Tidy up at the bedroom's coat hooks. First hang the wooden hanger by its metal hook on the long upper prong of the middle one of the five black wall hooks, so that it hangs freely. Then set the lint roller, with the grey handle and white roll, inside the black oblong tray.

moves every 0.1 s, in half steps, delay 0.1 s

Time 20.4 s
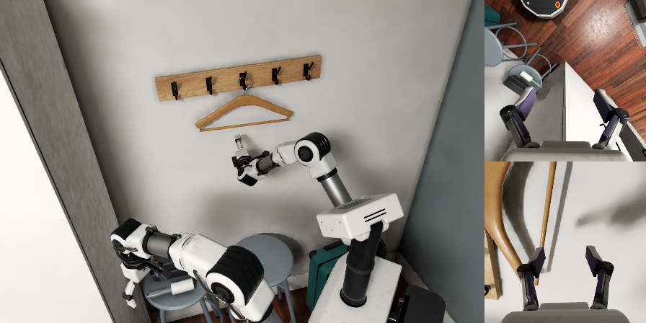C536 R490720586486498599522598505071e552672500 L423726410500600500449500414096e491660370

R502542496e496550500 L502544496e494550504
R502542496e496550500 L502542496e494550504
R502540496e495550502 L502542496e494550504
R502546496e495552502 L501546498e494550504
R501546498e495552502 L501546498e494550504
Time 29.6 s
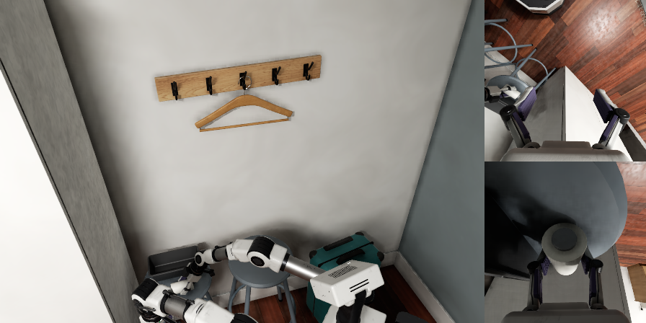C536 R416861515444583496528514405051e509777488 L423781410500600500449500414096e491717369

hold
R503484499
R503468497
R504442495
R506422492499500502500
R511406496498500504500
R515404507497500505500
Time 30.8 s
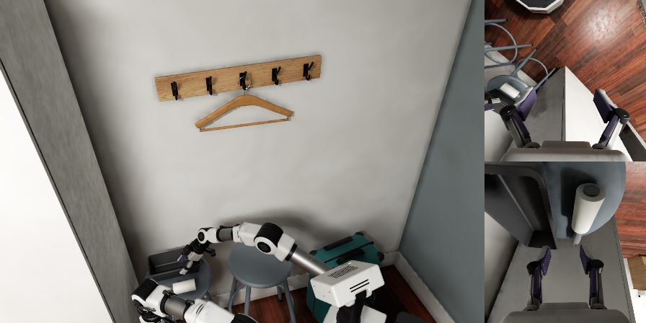C536 R418834531437577494526513404052e517765496 L423781410500600500449500414096e491717369

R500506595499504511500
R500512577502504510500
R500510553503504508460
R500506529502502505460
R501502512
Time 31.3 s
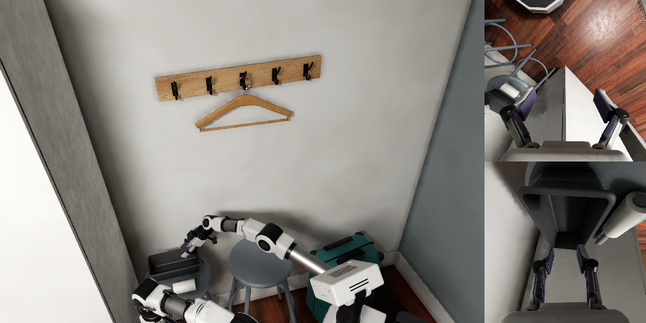C536 R417836548432573495523515404027e518779506 L423781410500600500449500414096e491717369

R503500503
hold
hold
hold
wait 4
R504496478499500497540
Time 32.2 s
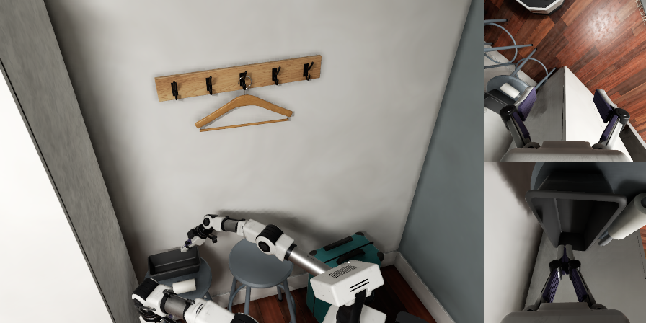C536 R417836549432573496522515404000e518780506 L423781410500600500449500414096e491717369

R503494455499500493540
R502492428498500490540
R503494413497500488540
R504498405497500488528
R506502401498500486500
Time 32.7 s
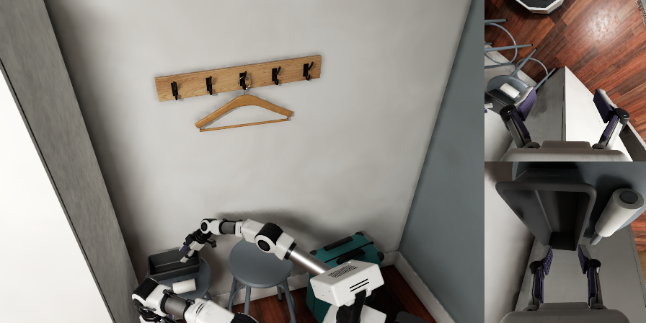C536 R417835535437577495523512403065e516768497 L423781410500600500449500414096e491717369

R509508400498500486500
R511518406497502488500
R511538430498502490500
R506558459
R503572484
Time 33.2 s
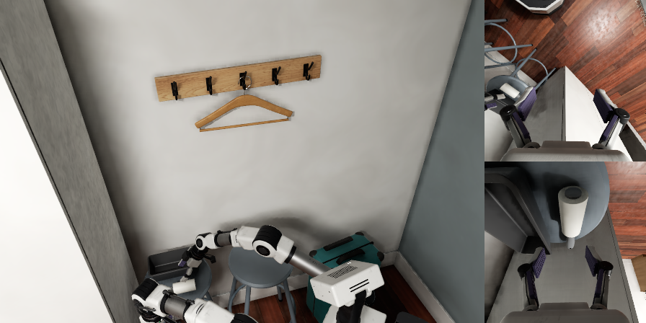C536 R419842514444583495522509403070e513762486 L423781409500600500449500414096e491717369

R503574499
R502570505
R502564505
R503554503
R503538503
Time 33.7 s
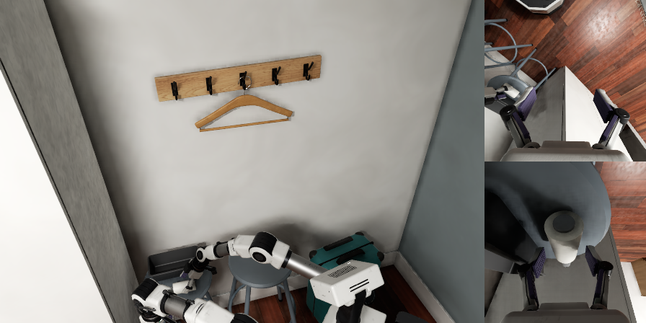C536 R418859514445583494523508403070e510773488 L423781410500600500449500414096e491717369

R504520502
R503506499
R503500499
hold
hold
R503498499500500500460
